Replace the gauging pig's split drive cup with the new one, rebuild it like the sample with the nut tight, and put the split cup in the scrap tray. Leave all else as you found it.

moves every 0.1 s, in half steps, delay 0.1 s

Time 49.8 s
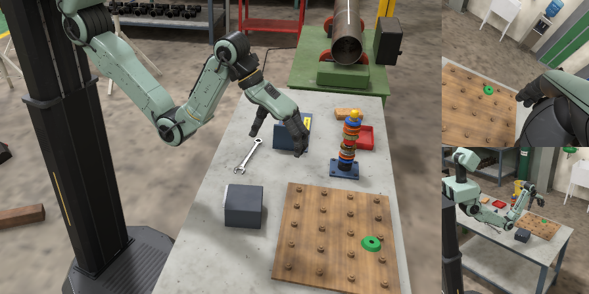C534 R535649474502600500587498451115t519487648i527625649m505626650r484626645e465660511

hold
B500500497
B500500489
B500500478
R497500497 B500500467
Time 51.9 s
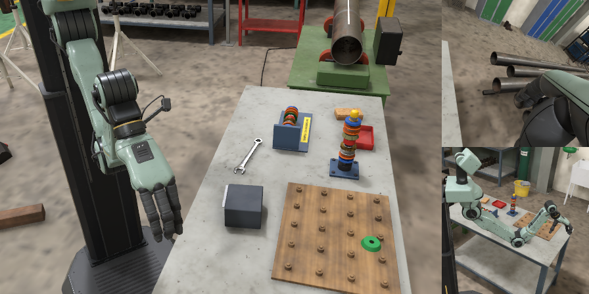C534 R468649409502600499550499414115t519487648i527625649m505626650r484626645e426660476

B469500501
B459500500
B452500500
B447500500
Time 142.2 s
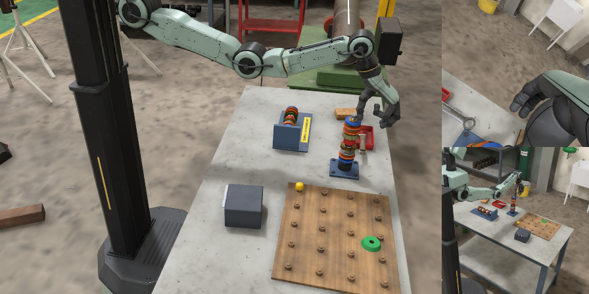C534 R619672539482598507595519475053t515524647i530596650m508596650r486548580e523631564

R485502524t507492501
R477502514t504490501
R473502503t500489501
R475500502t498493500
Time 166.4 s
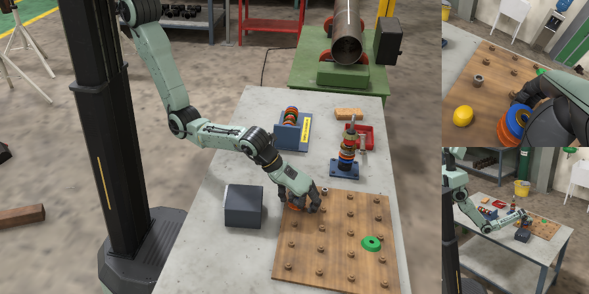C534 R557721492512599512587495451072t519510649i531601650m508602650r487549577e466684557

hold
hold
R500484500
R500466500
R500452500
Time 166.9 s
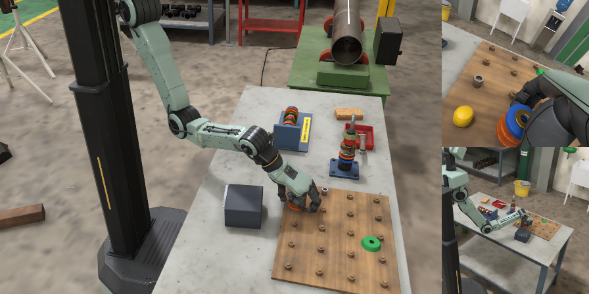C534 R557719492512599512587495451072t519510649i531601650m508602650r487548579e466684557

R501446502
R500452500
R500464500
R500480500
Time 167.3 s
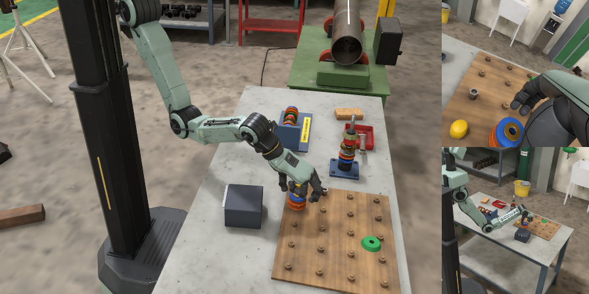C534 R557709492512599511587495451072t519510649i531601650m508602650r487548579e468683555

R500494500
hold
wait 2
Rt500498500i499504500m499494498
Rt500490501i495512501m498478488
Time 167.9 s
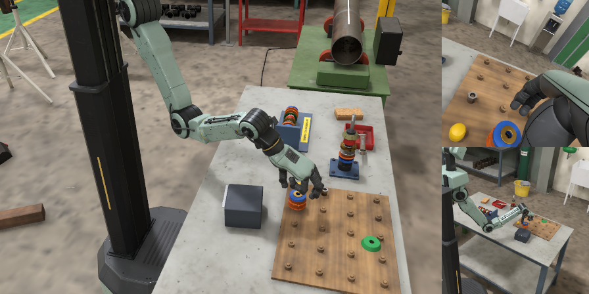C534 R557706492512599512587495451072t519510649i531601650m508602650r487548579e469682554

Rt500482500i493519500m498456464
Rt500480498i492517498m500460448
Ri493510497m501477455
Ri497504498m501494477
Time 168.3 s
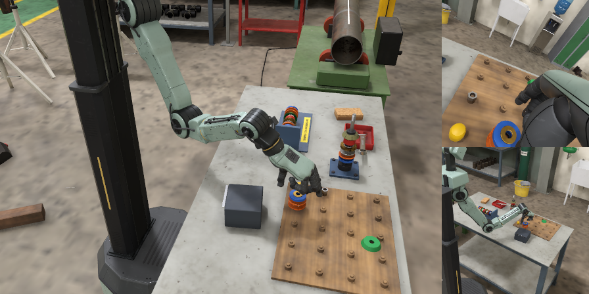C534 R557706492512599512587495451077t519493649i524621650m506558614r487548579e469682554

Ri498504498m501499493
Rm500500498
hold
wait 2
R514482514498496501500t500503501i500502499
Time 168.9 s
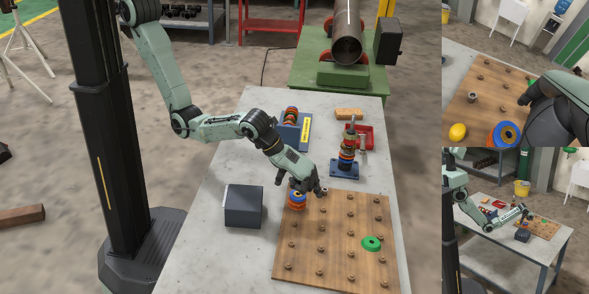C534 R557706492512599512587495451080t519487647i520620650m508553590r487548579e469682554

R528462530496492501500t500507501i499500500
R537452538496492501500t500508501i500498500
R539452539496492501500t500507500i500497499
R542450540496492501500t500506500
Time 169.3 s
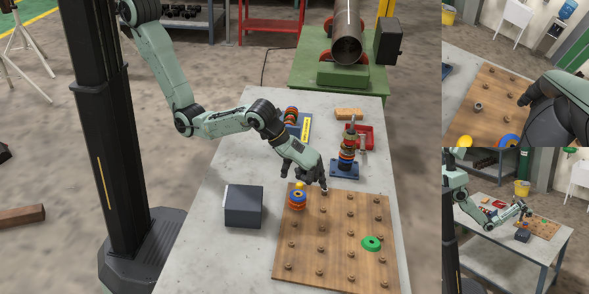C534 R562699497511599510589494455073t519494648i519618650m508553590r487548579e472680554

R540450541496492501500t500506500i500497499
R540450541494492502500t500507500i500495500
R540450541496490501500t500507500i500493500
R542448540496490501500t500506500i500491500
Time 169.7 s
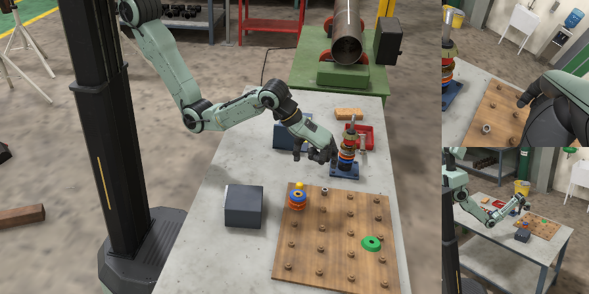C534 R572687508509599506592494462060t519503648i520611650m508553590r487548579e482675555

R542448540496492501500t500507500
R542448540496492501500t500507498i500494499
R543448544496492501500t500506497i500493493
R548452551496492501500t500506491i501491487
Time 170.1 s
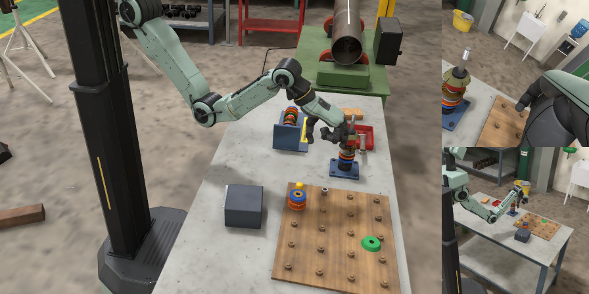C534 R580677515508600504594494467049t519510648i520603649m508553590r487548579e489671556

R554456557496492501500t502508486i502491484
R559466560496494501500t502508484i501497492
R562478561498496501500t501505490i501497494
R561490559t500502498i500499499
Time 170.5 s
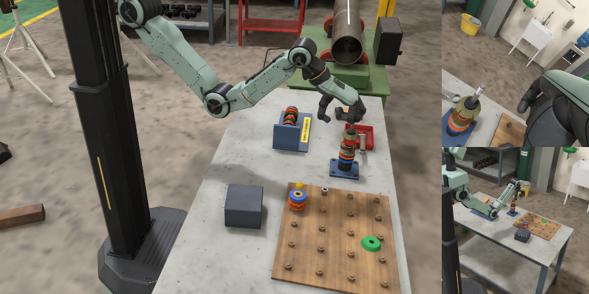C534 R592667527506600502596494473033t521520634i521591633m508553590r487548579e499664560

R557500558t500503501i501496499m500500497r500501498
R546520545t500500501i500501500m501500500r500500501
R532542531499500498500t500501500i500498499m500500499r500500499
R515558514t500503500i500497499m500500496r500500497
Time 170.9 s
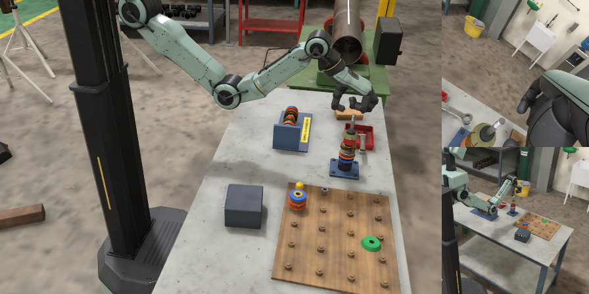C534 R604668539506600502596495474028t521523631i522589632m508553588r486549579e506660566

R503568503t500503499i500496498m500500496
R499566498t500499498i500501499m500500502r500500502
R499554498
R500530500
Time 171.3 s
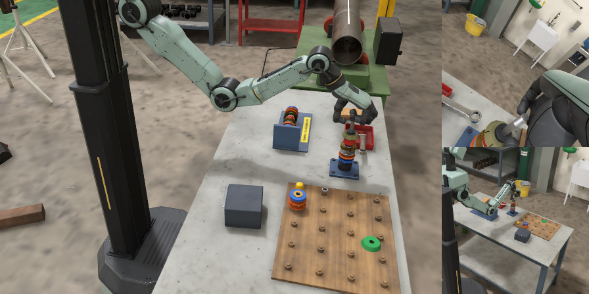C534 R606682541506600501596494474025t521525630i522586630m508553586r487549577e502665569

hold
hold
hold
R500512500
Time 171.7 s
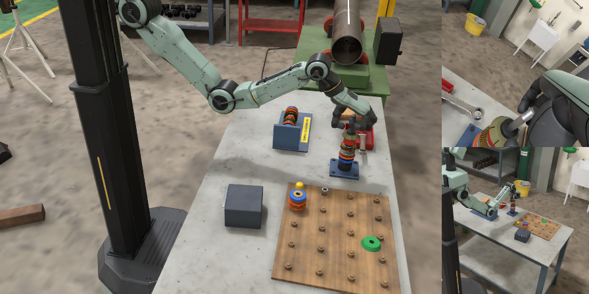C534 R606686541507600501596494474029t521523629i522589630m508553589r486549580e501666569

R501522502
R501524502
R501520502
R498512501
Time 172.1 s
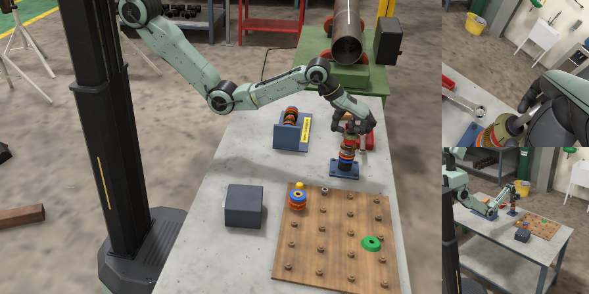C534 R606690541506600501596494474029t521523629i522589630m508553589r486549580e500668570

R498504501
hold
Rt501501499i500498500
Rt501504499i501495500
Rt501504500
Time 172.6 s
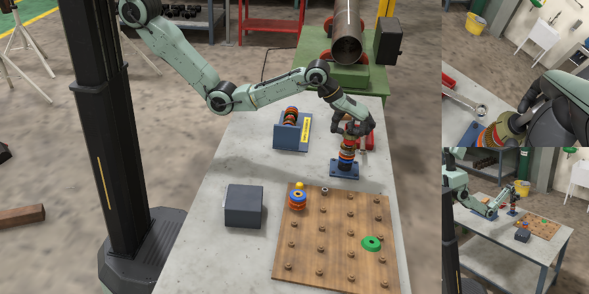C534 R606691542507600501596494474026t522524628i522587630m508553589r486549580e499668570

Rt500505500i500495500
Rt500501500i500499500
Rt500503499i500497499m500500498r500500498
Rm500500496r500500496
Rt501504499i501496499
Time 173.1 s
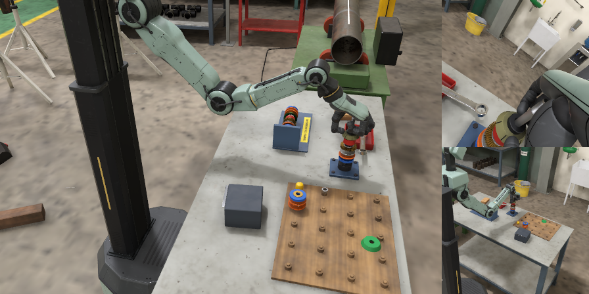C534 R606691542507600501596494474024t522526629i522585631m508553589r486549579e499668570

Rm500500496r500500497
Rr500501498
Rr500501498
R500498500
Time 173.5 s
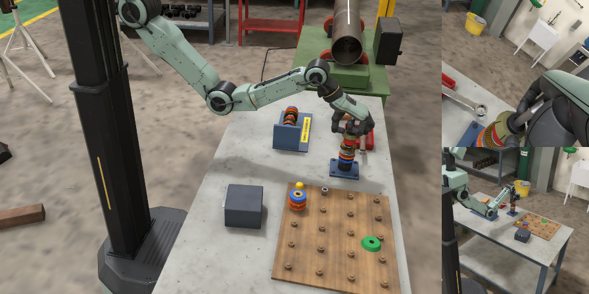C534 R606691541507600501596494474022t522527628i523584630m508553584r486549575e499668570

R500492500
R503486501t500503499i500495498m500500499
R503484501
Rt500505499i501494498m500500498r500500498
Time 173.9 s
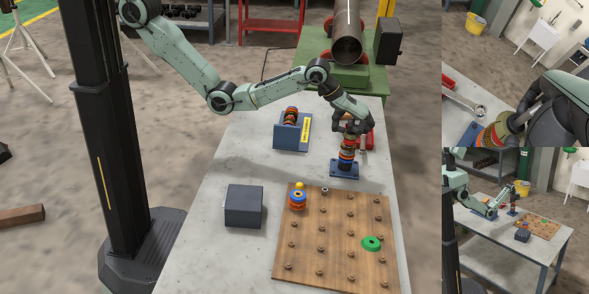C534 R606689541506600501596494474022t522528629i522584630m508553583r486550574e500667570

R501496502
Rt500506498i501492498m500500497r500501497
hold
R500496500t501508497i501492497m500501497r500501498
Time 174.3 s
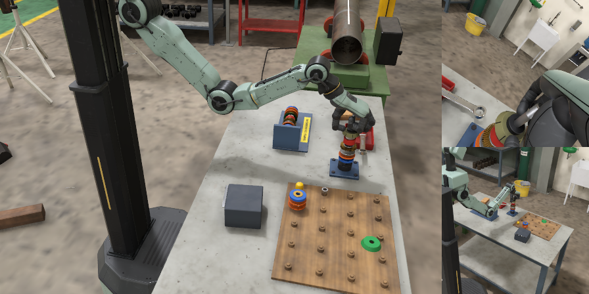C534 R606688542507600501596494474022t522527629i523584631m508553581r486550572e500667570

R500482500
R500468500i501491496m500501497r500501498
R500460500
R500458500
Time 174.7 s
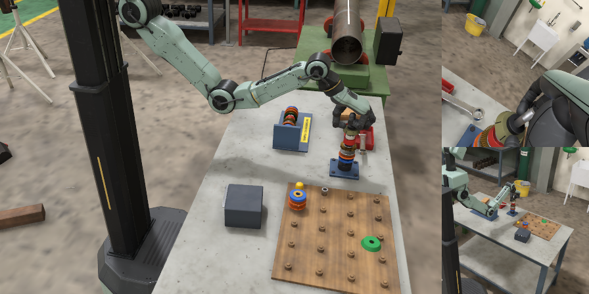C534 R606684542507600501596494474022t522528629i522584631m508554578r486551569e501666569

R500456500
R500456500
R500458500
R501458502
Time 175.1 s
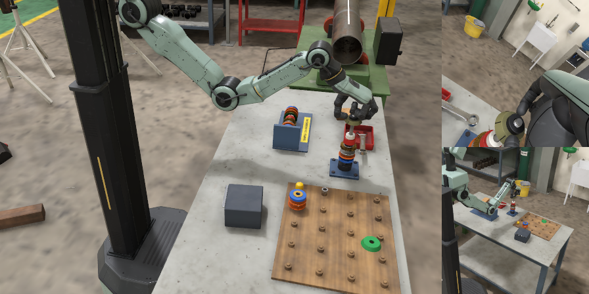C534 R606675541507600501596494474022t522528629i522584631m508554576r486552568e504663568

R501456502
R499460498
R494478483
R487496464
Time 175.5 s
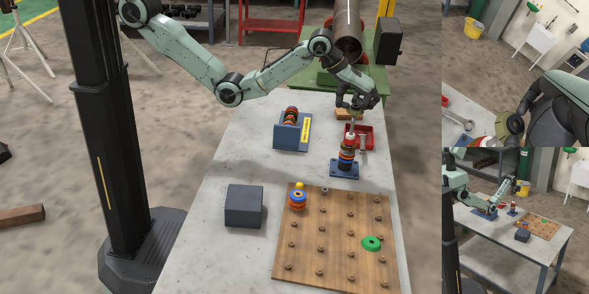C534 R606665542507600501596494474022t522527629i522584631m508554576r486552568e508658567

R480506443
R475510424
R472522414500502500500
R470532415500506500500
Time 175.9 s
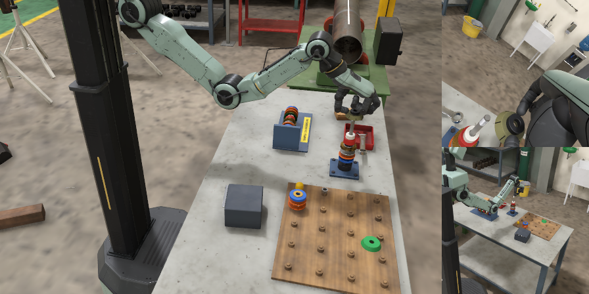C534 R602666527507600501596494474022t522527629i522584631m508554576r486552568e504658559

R469546420500508500500
R473556423500508500500
R475564428500510500500
R476564432499512498500
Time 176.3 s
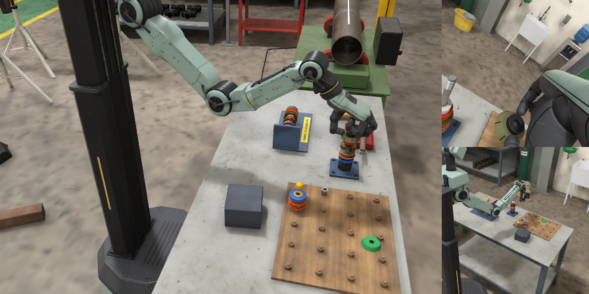C534 R596676511506600501595495469022t522527629i522584631m508554576r486552568e499660553

R476566432497512499500
R476564432497510499500
R476566432500510500500
R475568430500512500500
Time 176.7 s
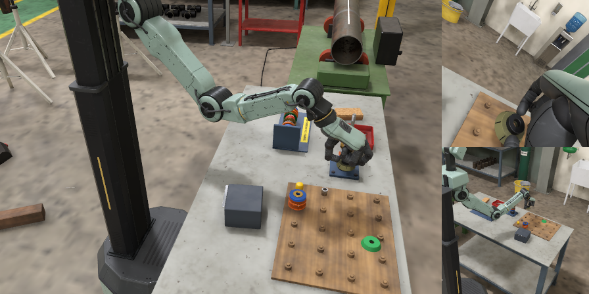C534 R590692494507600501592494460022t522527629i522584631m508554576r486552568e492664548

R476566432497512499500
R477566436497510499500
R481566445499508498500
R487564456499506498500
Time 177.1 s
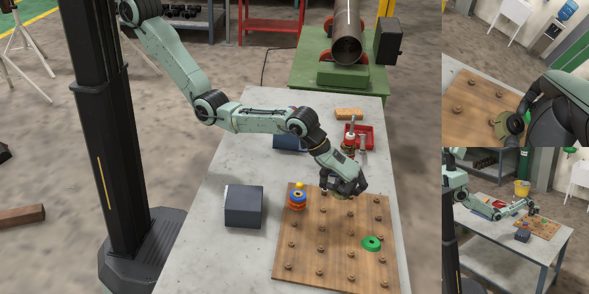C534 R585707479507600501588494453022t522527629i522584631m508554576r486552568e489663543

R490556472
R495540485
R499520496
hold
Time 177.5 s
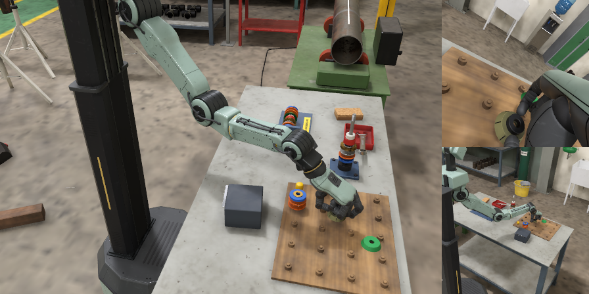C534 R583718474507600501587494451022t522527629i522584631m508554576r486552568e489662541

R501500502498500501500
hold
hold
R504506501496500501500
